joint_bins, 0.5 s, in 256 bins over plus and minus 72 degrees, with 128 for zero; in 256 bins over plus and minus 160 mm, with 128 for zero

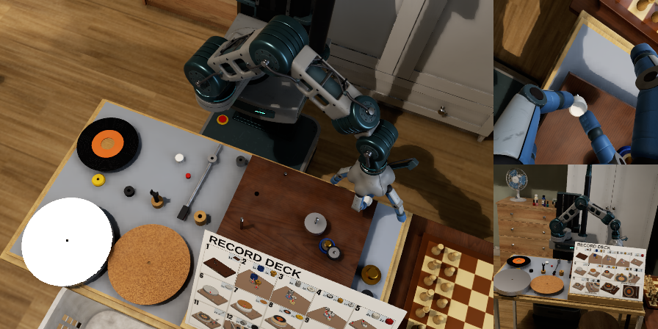R joints 6 -86 34 89 0 48 93, 308 453 856, 3 16 -99, 98 -22 -1, 18, tips 0 -17 157, 97 0 156, 0 20 157, -97 0 156. Torso joints 530. Base. Camera 907 369 2053, -41 -18 -89, -42 91 1

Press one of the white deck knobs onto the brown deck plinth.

127 129 130 127 128 127 128 6 128 127 128 128 128 128 128 131 129 128 128 128 128 128 128 128
